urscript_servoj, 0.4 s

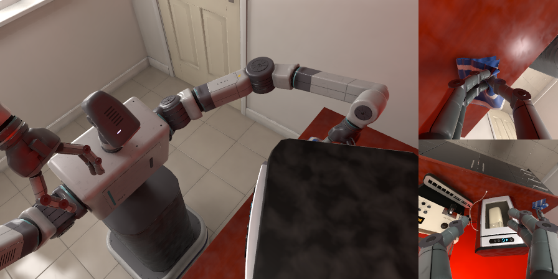R joints 167 45 -63 107 135 -115 -24, 340 -160 1362, 47 17 -87, -34 94 0, 69, tips 0 -44 146, 12 43 146, -12 43 147. L joints 131 58 -108 58 -71 112 -141, 618 472 996, -21 -16 -96, -76 -59 27, 0, tips 0 7 147, 12 -4 147, -12 -6 148. Torso joints 127. Camera 763 -191 1868, -46 42 -78, 75 65 -9
servoj([2.9175, 0.7933, -1.1045, 1.8759, 2.3584, -2.0092, -0.4255]) # right
rq_move(115) # right
set_thumb([0.000, -0.044, 0.146]) # right
set_index([0.012, 0.043, 0.146]) # right
set_middle([-0.012, 0.043, 0.147]) # right
servoj([2.2926, 1.0162, -1.8806, 1.0056, -1.2455, 1.9471, -2.4674]) # left
rq_move(255) # left
set_thumb([0.000, 0.007, 0.147]) # left
set_index([0.012, -0.004, 0.147]) # left
set_middle([-0.012, -0.006, 0.148]) # left
set_torso([0.127])

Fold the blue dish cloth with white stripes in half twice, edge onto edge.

servoj([2.9214, 0.7906, -1.1030, 1.8708, 2.3593, -2.0124, -0.4251]) # right
rq_move(114) # right
servoj([2.3083, 1.0642, -1.9368, 1.1099, -1.1919, 1.9258, -2.4337]) # left
set_thumb([0.000, -0.023, 0.128]) # left
set_index([0.012, 0.018, 0.135]) # left
set_middle([-0.012, 0.016, 0.135]) # left
set_torso([0.126])
